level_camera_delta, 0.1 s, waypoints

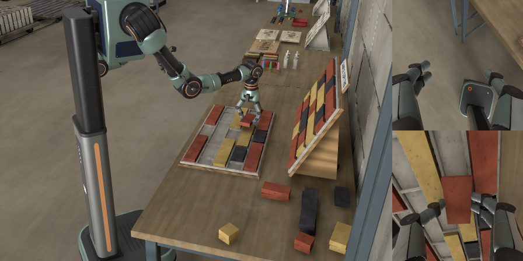R 247 856 1696, -1 100 1, 90 1 -43, 44, tips 0 -30 144, 12 31 146, -12 31 146. L -129 781 2064, 29 91 30, 58 9 -81, 102, tips 0 60 146, 12 -59 147, -12 -59 147. Base. Camera 1791, 0 48 88, 100 0 0

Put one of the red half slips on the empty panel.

R497498502499499499485t500528490i500477494m500477494 L496500502500500500501t500500500i500500500m500499500 B489511522
